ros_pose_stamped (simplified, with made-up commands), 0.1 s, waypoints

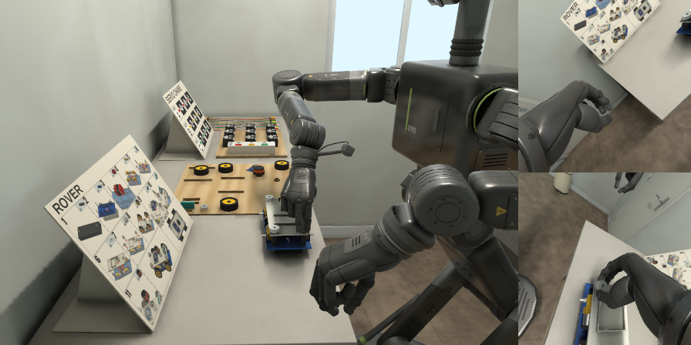R 372 31 84, -1 0 -100, 44 90 0, 16, tips 14 30 124, 24 61 125, 7 61 125, -10 43 56, -22 41 51. L 429 383 151, 0 0 -100, -91 42 0, 5, tips 15 -37 124, 24 -56 125, 6 -57 125, -10 -40 66, -22 -39 60. Base. Camera 641 809 551, -18 -91 -38, -98 20 0
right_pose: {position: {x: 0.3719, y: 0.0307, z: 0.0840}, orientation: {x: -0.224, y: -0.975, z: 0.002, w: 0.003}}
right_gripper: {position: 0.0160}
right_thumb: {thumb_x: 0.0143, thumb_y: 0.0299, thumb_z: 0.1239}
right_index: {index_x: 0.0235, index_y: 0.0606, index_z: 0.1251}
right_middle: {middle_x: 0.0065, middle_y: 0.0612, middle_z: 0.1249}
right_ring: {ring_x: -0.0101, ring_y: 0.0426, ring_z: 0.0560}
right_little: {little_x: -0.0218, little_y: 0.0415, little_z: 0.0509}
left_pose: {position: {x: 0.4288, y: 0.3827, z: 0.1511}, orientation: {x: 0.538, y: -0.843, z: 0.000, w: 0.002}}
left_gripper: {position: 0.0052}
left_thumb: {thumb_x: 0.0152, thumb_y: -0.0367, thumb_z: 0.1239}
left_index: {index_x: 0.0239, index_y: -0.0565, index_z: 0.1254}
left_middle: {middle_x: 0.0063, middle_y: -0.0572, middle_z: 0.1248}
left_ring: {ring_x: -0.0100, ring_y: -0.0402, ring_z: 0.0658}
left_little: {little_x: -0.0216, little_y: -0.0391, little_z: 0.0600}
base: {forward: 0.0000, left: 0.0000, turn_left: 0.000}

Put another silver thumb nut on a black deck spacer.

right_pose: {position: {x: 0.3721, y: 0.0307, z: 0.0842}, orientation: {x: -0.422, y: -0.907, z: 0.004, w: 0.000}}
right_gripper: {position: 0.0014}
right_thumb: {thumb_x: 0.0162, thumb_y: 0.0426, thumb_z: 0.1202}
right_index: {index_x: 0.0223, index_y: 0.0548, index_z: 0.1229}
right_middle: {middle_x: 0.0060, middle_y: 0.0534, middle_z: 0.1212}
right_ring: {ring_x: -0.0097, ring_y: 0.0413, ring_z: 0.0572}
right_little: {little_x: -0.0211, little_y: 0.0406, little_z: 0.0516}
left_pose: {position: {x: 0.4287, y: 0.3824, z: 0.1512}, orientation: {x: 0.543, y: -0.840, z: 0.001, w: 0.002}}
left_gripper: {position: 0.0053}
left_thumb: {thumb_x: 0.0152, thumb_y: -0.0360, thumb_z: 0.1242}
left_index: {index_x: 0.0238, index_y: -0.0560, index_z: 0.1250}
left_middle: {middle_x: 0.0066, middle_y: -0.0559, middle_z: 0.1251}
left_ring: {ring_x: -0.0101, ring_y: -0.0400, ring_z: 0.0662}
left_little: {little_x: -0.0214, little_y: -0.0392, little_z: 0.0600}
base: {forward: 0.0002, left: 0.0006, turn_left: 0.000}
